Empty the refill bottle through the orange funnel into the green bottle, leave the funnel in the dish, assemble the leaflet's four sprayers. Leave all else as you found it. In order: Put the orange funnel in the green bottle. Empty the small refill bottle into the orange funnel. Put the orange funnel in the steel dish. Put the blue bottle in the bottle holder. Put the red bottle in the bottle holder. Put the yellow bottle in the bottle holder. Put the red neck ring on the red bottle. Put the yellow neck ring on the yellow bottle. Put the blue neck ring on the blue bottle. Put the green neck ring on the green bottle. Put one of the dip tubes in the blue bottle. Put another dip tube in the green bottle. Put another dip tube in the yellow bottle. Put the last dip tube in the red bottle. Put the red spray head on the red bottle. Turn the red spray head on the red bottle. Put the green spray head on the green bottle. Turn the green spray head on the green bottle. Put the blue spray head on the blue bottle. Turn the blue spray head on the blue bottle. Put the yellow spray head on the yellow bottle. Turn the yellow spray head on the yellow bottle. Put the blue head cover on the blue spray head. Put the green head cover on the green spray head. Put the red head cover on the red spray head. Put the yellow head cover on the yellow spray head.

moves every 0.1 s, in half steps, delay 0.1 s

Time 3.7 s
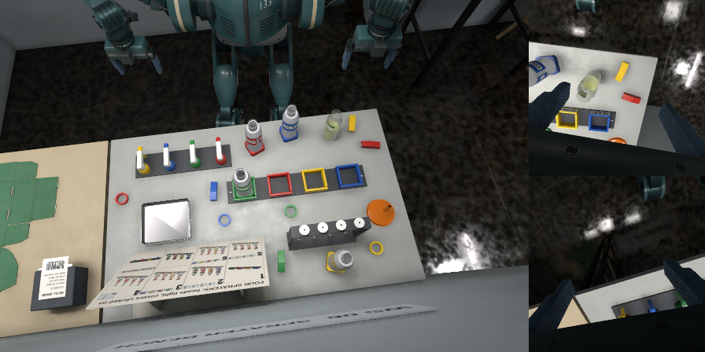C570 R390706421500600500600500502110e347662481 L563686407500600500600500502110e594646474

hold
E500510
E500535
E500569
E500598
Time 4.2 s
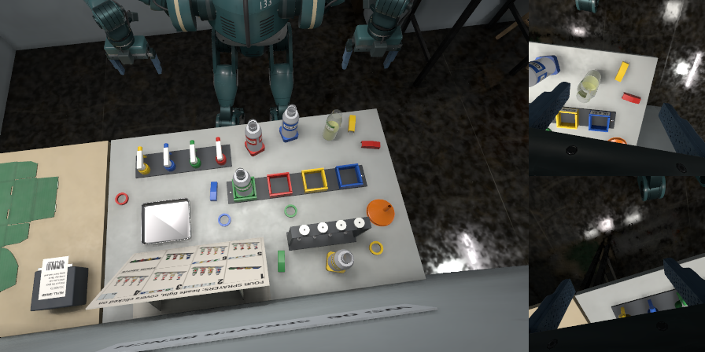C570 R390706421500600500600500502110e347662481 L563686407500600500600500502110e594646474

E500612
E500606
E500580
hold
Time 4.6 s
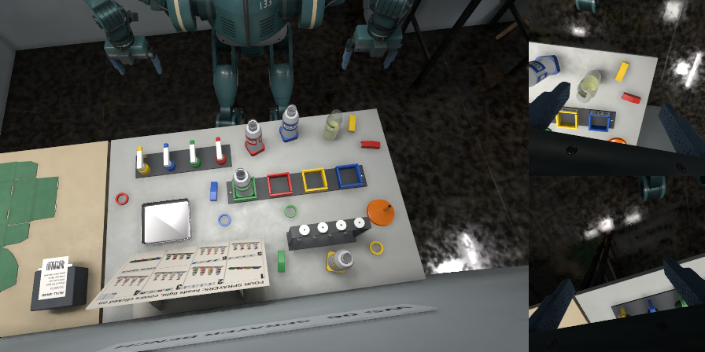C570 R390706421500600500600500502110e347662481 L563686407500600500600500502110e594646474

hold
hold
hold
hold
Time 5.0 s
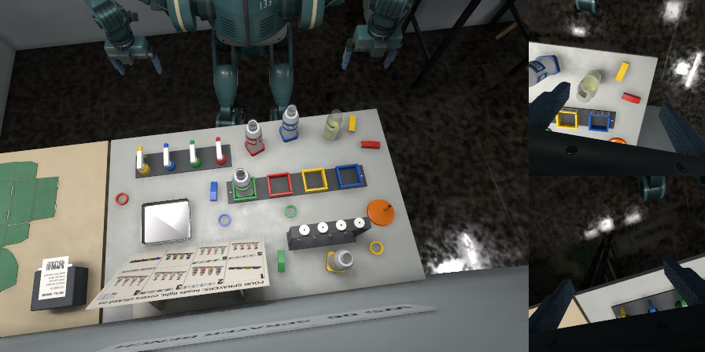C570 R390706421500600500600500502110e347662481 L563686407500600500600500502110e594646474

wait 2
E500493
E500471
E500441
E500418
E500415
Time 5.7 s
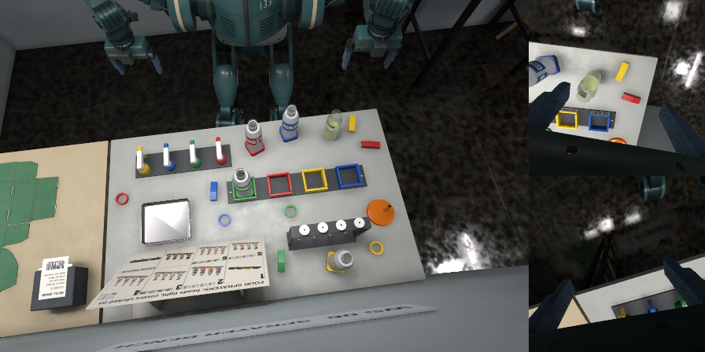C570 R390706421500600500600500502110e347662481 L563686407500600500600500502110e594646474

E500434
hold
hold
hold
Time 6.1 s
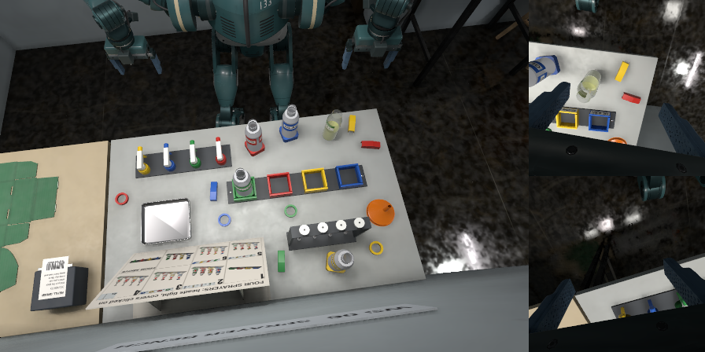C570 R390706421500600500600500502110e347662481 L563686407500600500600500502110e594646474

hold
hold
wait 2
R500494500 L500494500
R500482500e500482500 L500482500e500482500
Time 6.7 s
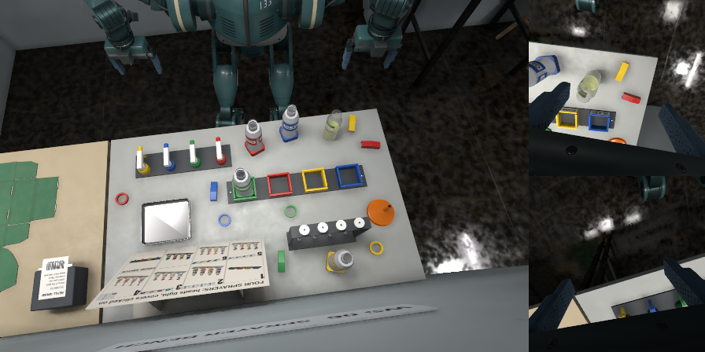C570 R390706421500600500600500502110e347662481 L563686407500600500600500502110e594646474

R500466500e500466500 L500466500e500464500
R500454500e500454500 L500454500e500454500
R500446500e502450500 L500446500e498452500
R500450500e502452500 L500450500e498454500
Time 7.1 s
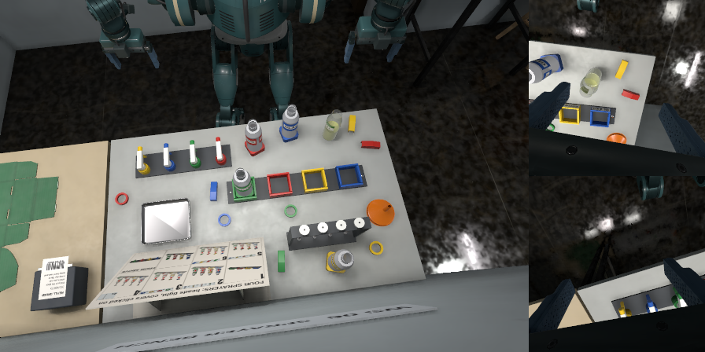C570 R390698421500600500600500502110e347656481 L563678407500600500600500502110e594640474

R500456500e500456500 L500456500e500456500
R500458500e500456500 L500458500e500456500
R500462500e498460500 L500462500e502458500
R500476500e496470500 L500476500e504468500
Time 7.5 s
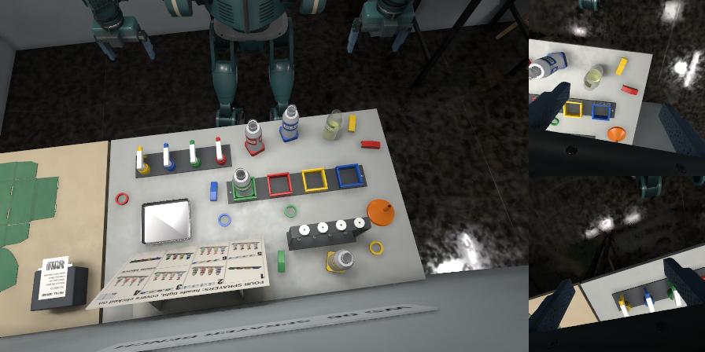C570 R390688421500600500600500502110e347646481 L563668407500600500600500502110e594630474

hold
hold
L500500500
hold
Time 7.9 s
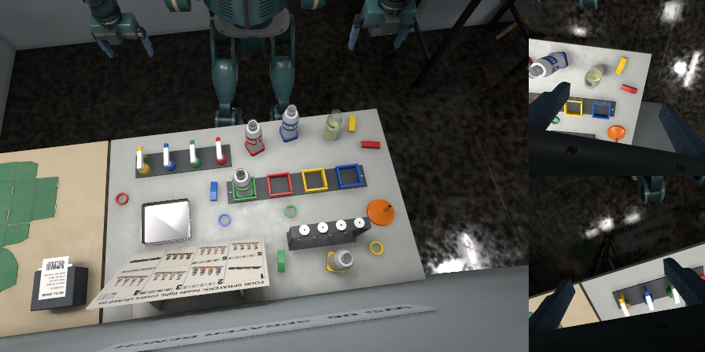C570 R390687421500600500600500502110e347642481 L563666407500600500600500502110e594626474

hold
B503500502
B514501507
B530502514
B545503521
